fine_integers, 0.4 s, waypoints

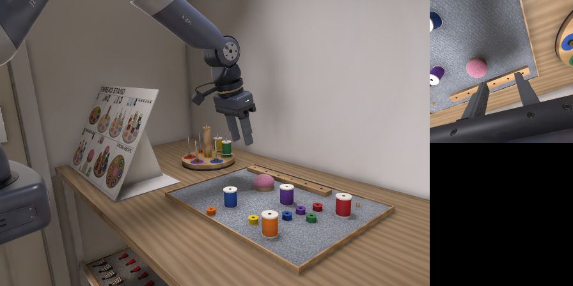R 627 -135 132, 24 -5 -97, 27 96 1, 45. Base. Camera -19 -650 333, 70 67 -25, 68 -73 -5
62689,-13504,13177,3976,28714,-295,4522,0,0,0

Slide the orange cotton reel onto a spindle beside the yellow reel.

53044,-25133,10639,7190,28400,-674,4522,6,19,1
